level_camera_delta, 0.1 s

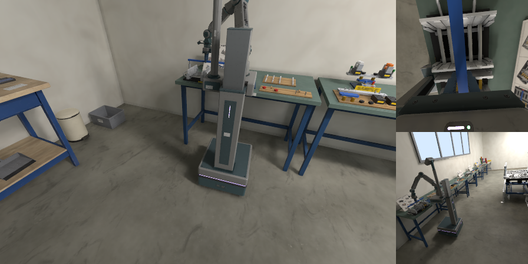R 77 395 1752, -5 100 3, 40 0 92, 24. Base. Camera 569, 0 57 82, 100 0 0

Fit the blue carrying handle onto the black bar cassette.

R500504500500500500476 B500500500
